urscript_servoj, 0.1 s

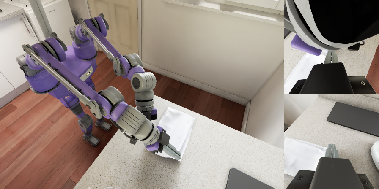R joints 8 54 97 23 46 -33, 840 -233 995, 68 18 -71, 26 -97 0, 2. L joints -25 59 90 20 53 -36, 724 -248 995, 38 -51 -78, -80 -60 0, 2. Torso joints 332. Camera 844 -495 1594, -33 57 -75, 86 50 0
servoj([0.1442, 0.9483, 1.6878, 0.4076, 0.8006, -0.5801]) # right
rq_move(249) # right
servoj([-0.4411, 1.0262, 1.5746, 0.3528, 0.9238, -0.6279]) # left
rq_move(250) # left
set_torso([0.332])

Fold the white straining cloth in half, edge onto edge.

servoj([0.1101, 0.9131, 1.6354, 0.4068, 0.8009, -0.5815]) # right
rq_move(239) # right
servoj([-0.4086, 0.9432, 1.5615, 0.3562, 0.9345, -0.6411]) # left
rq_move(254) # left
